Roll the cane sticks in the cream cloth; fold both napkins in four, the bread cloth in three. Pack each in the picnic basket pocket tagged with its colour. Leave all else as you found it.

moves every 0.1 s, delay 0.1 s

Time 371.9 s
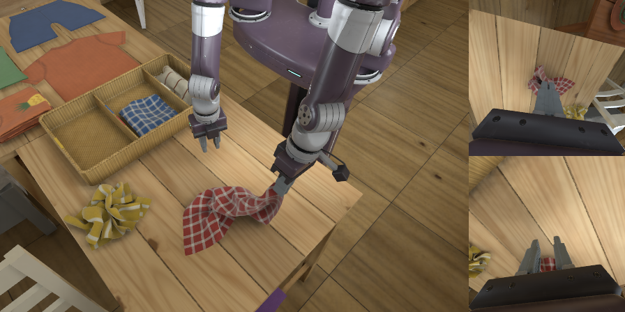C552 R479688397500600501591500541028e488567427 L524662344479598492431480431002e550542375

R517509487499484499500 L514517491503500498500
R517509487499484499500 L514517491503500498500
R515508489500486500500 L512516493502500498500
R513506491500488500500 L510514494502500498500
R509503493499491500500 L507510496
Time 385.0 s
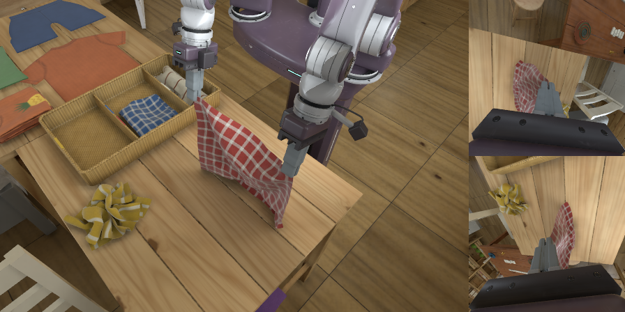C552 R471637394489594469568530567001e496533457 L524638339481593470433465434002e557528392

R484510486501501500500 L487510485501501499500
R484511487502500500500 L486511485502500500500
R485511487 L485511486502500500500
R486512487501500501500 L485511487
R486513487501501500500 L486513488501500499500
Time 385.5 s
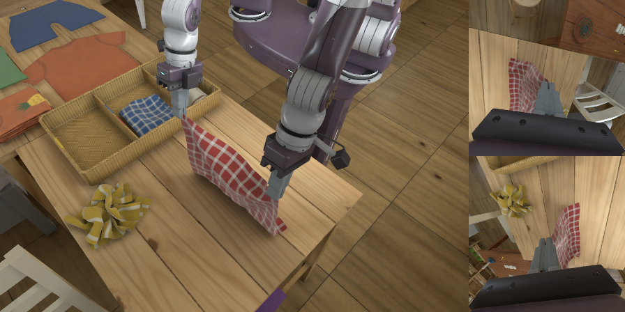C552 R462643386488595472568528568001e490539446 L516644330482595473432469433002e550534381

R485513488501501500500 L486514488
R485514488 L486514487501501500500
R486515488501500500500 L486515487501501500500
R486515488501500500500 L486515488501500499500
R486515488501500500500 L486515489
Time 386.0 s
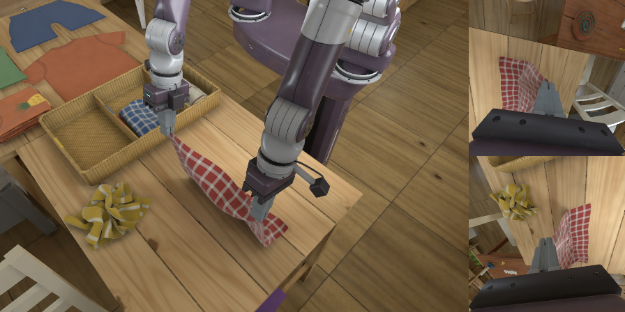C552 R454651378489596475569526568001e484547437 L509652323484596476431472433002e543543372

R487516489501500500500 L487515489501500500500
R487517489 L488516489
R488518489501501501500 L488516489501500500500
R488518490 L488517490
R489518489500500500500 L488518490500500500500
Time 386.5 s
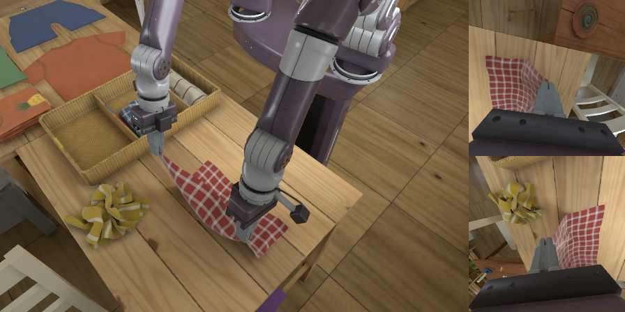C552 R447661371489597478570524568001e478558429 L502661316485597479431474432002e537553365

R489518490500500500500 L489518490500500499500
R490516492501500500500 L490516491501500499500
R492513493 L491513493
R494509495 L494509496
R496506498 L497505498
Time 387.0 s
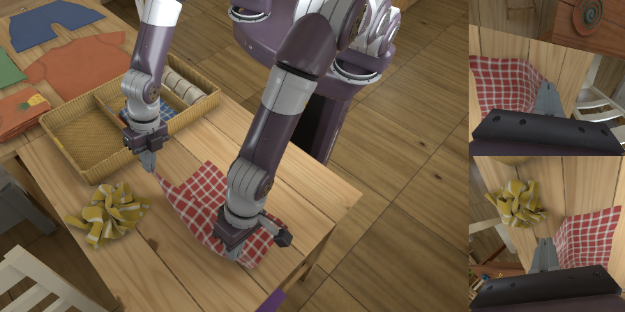C552 R441670365489597480570522568001e474569423 L496671310486597481431477432002e532564360

L499501499
R500499501500500500500
hold
hold
hold
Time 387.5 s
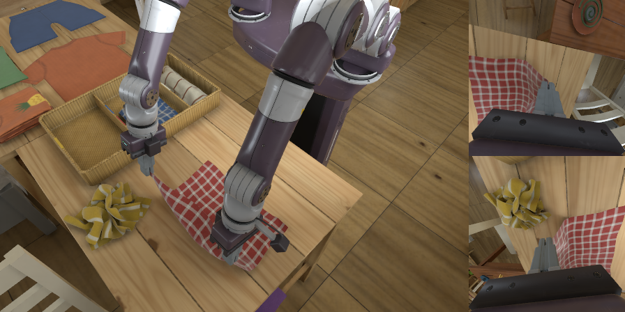C552 R440672364489597480570522568001e473571423 L495672309486597480431476432002e531566359

hold
hold
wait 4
Re497497496 Le499501499
hold
Re497496495 L500499501e499502499
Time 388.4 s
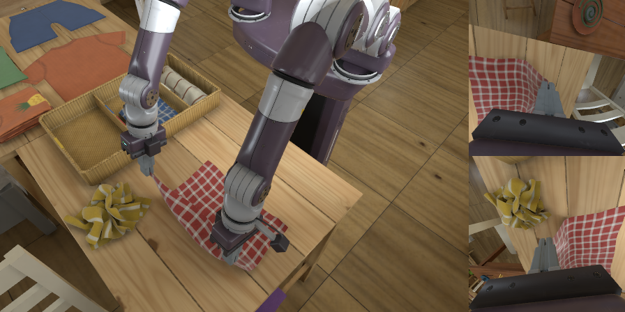C552 R440672364489597480570522568001e473570422 L495673309486597480431476432002e531566359

Le500503500
hold
Re498499497 Le500503500
R502500503499500500500 L502499503
R504502505498500501500 L504500506499500501500
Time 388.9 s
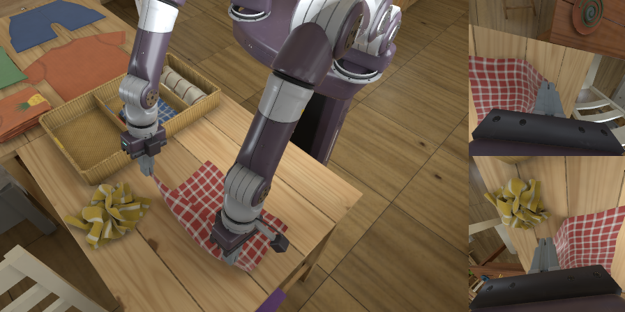C552 R440672364489597480570522568001e472568421 L495673309486597480431476432002e531566359

R508503509498500501500 L507502510498500502500
R511503511497499502500 L510503514497500502500
R514505514495499502500 L513505517496500503500
R516507516495499502500 L514506519495500503500
R515507515496499502500 L513506517496500503500
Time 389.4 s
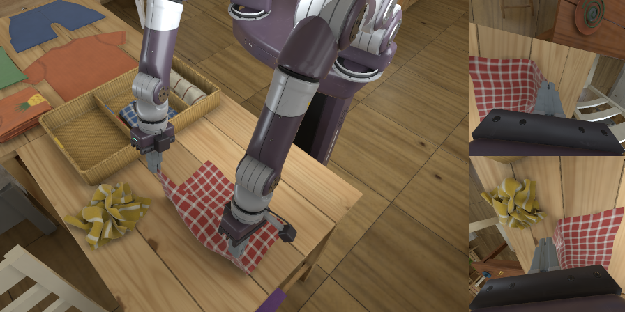C552 R445674369487596474569527567001e473564422 L499675314483596476432471433002e533563361

R511506515497500503500 L510506515497500503500
R511506513496500502500 L510507514497500502500
R515508514496499501500e502500501 L512508515496499502500e504504506
R516509516495498501500 L515509517495499503500
R516510518495499502500 L516510518495499503500
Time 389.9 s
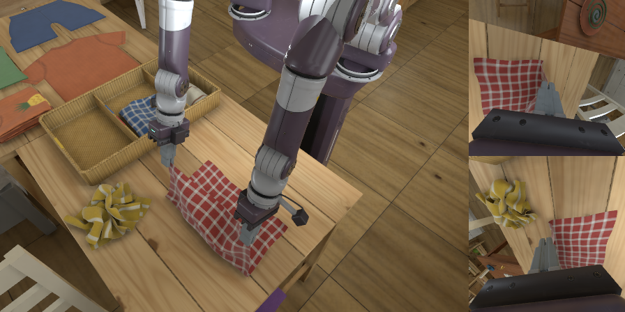C552 R452678376484593467567535566001e476562423 L505679322478593469434463435002e535562363

R515510517495499502500 L516510518495500503500
R514512516495499502500 L516512517496500503500
R514512516495499502500 L515512515496499503500
R513512515496499502500 L513512514496499503500
R513513515496499502500 L513513513495499503500
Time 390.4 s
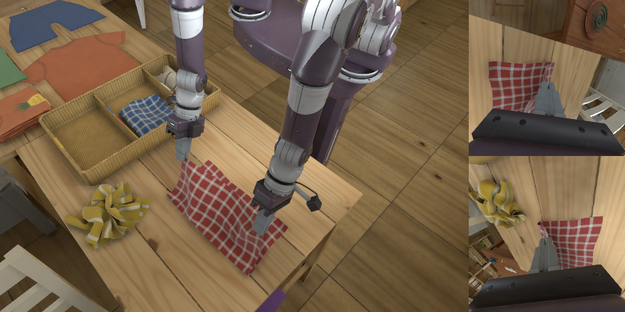C552 R459685385481589458564543563001e477565422 L513685331473588461437454438002e536566364

R512513514496499501500 L513513512495499502500
R511513513496498501500 L513513512496499502500
R510513512496498502500 L512513512496500502500
R510513513496499502500 L512513511496500502500
R510512512497499501500 L511512510497499502500
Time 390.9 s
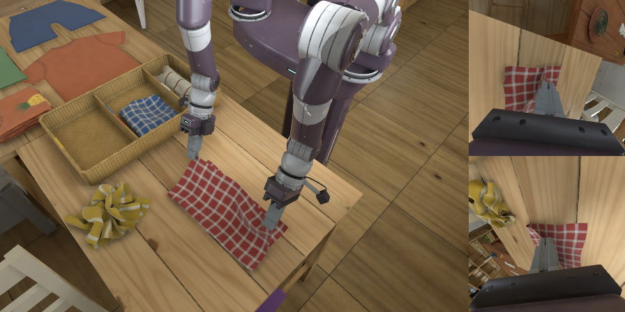C552 R465692392480585452561550562001e477574419 L519693337470584454440446441002e535575362

R509511511497499501500 L510511510498499502500
R508511510 L509511509498499501500
R507511510498499500500 L508511508498499501500
R505509508498499500500 L507510507498500501500
R504508508 L506508506498500500500
